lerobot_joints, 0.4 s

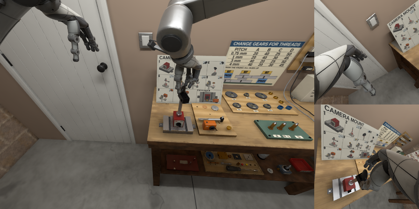R joints 130 46 -106 101 -83 87 -65, 556 -78 234, 0 0 -100, 74 -67 0, 47, tips 13 19 134, 26 83 135, 7 83 135, -11 44 71. L joints 75 68 -24 119 80 -110 58, 585 293 354, 0 0 -100, -100 0 0, 104, tips 9 10 133, 25 -112 135, 7 -113 135, -11 -113 131. Torso joints 646. Base. Camera 140 7 485, 77 4 -64, 5 -100 0
{"right_j1.pos": 129.8, "right_j2.pos": 45.9, "right_j3.pos": -105.7, "right_j4.pos": 101.0, "right_j5.pos": -83.4, "right_j6.pos": 87.1, "right_j7.pos": -65.4, "right_grip.pos": 46, "right_thumb_x.pos": 13.4, "right_thumb_y.pos": 19.1, "right_thumb_z.pos": 133.7, "right_index_x.pos": 26.1, "right_index_y.pos": 82.8, "right_index_z.pos": 135.1, "right_middle_x.pos": 6.9, "right_middle_y.pos": 82.5, "right_middle_z.pos": 134.9, "right_ring_x.pos": -10.9, "right_ring_y.pos": 43.6, "right_ring_z.pos": 70.9, "left_j1.pos": 74.5, "left_j2.pos": 68.4, "left_j3.pos": -24.1, "left_j4.pos": 118.8, "left_j5.pos": 79.8, "left_j6.pos": -109.5, "left_j7.pos": 58.4, "left_grip.pos": 100, "left_thumb_x.pos": 8.8, "left_thumb_y.pos": 9.9, "left_thumb_z.pos": 133.1, "left_index_x.pos": 24.9, "left_index_y.pos": -112.5, "left_index_z.pos": 134.8, "left_middle_x.pos": 6.5, "left_middle_y.pos": -112.6, "left_middle_z.pos": 135.3, "left_ring_x.pos": -11.4, "left_ring_y.pos": -113.2, "left_ring_z.pos": 131.3, "t1.pos": 646.2, "forward.pos": 0.0, "left.pos": 0.0, "turn_left.pos": 0.0}

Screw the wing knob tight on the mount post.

{"right_j1.pos": 121.5, "right_j2.pos": 62.3, "right_j3.pos": -97.3, "right_j4.pos": 110.6, "right_j5.pos": -90.1, "right_j6.pos": 61.0, "right_j7.pos": -115.7, "right_grip.pos": 39, "right_thumb_x.pos": 13.9, "right_thumb_y.pos": 23.6, "right_thumb_z.pos": 133.8, "right_index_x.pos": 26.1, "right_index_y.pos": 78.4, "right_index_z.pos": 135.1, "right_middle_x.pos": 6.9, "right_middle_y.pos": 78.0, "right_middle_z.pos": 134.9, "right_ring_x.pos": -10.9, "right_ring_y.pos": 43.8, "right_ring_z.pos": 70.6, "left_j1.pos": 74.5, "left_j2.pos": 68.4, "left_j3.pos": -24.2, "left_j4.pos": 118.7, "left_j5.pos": 79.7, "left_j6.pos": -109.5, "left_j7.pos": 58.3, "left_grip.pos": 100, "left_thumb_x.pos": 8.8, "left_thumb_y.pos": 9.9, "left_thumb_z.pos": 133.1, "left_index_x.pos": 24.9, "left_index_y.pos": -112.5, "left_index_z.pos": 134.8, "left_middle_x.pos": 6.5, "left_middle_y.pos": -112.6, "left_middle_z.pos": 135.3, "left_ring_x.pos": -11.4, "left_ring_y.pos": -113.2, "left_ring_z.pos": 131.3, "t1.pos": 645.9, "forward.pos": 0.0, "left.pos": 0.0, "turn_left.pos": 0.0}
